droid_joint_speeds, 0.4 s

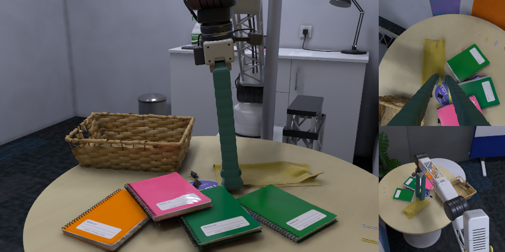R joints -100 46 54 6 86 78, -156 995 772, -9 -11 -99, -37 93 -7, 28. Torso joints 136. Camera -399 1765 1146, 39 -87 -31, -91 -41 0

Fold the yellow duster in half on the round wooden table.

[0.00, 0.01, -0.01, 0.00, 0.01, 0.00, 1.00, 0.000]
